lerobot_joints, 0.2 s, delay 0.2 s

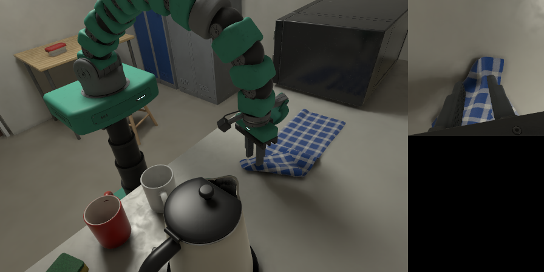R joints -19 19 11 14 -14 21 -68, 680 59 949, 0 -1 -100, -96 28 0, 31. Torso joints 395. Camera 974 -391 1438, -58 54 -61, 73 68 -10
{"j1.pos": -19.5, "j2.pos": 19.0, "j3.pos": 11.3, "j4.pos": 14.3, "j5.pos": -13.7, "j6.pos": 21.5, "j7.pos": -67.5, "grip.pos": 28, "t1.pos": 394.9}

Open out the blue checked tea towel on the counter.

{"j1.pos": -22.0, "j2.pos": 19.8, "j3.pos": 10.5, "j4.pos": 12.7, "j5.pos": -11.4, "j6.pos": 23.0, "j7.pos": -50.5, "grip.pos": 21, "t1.pos": 394.9}
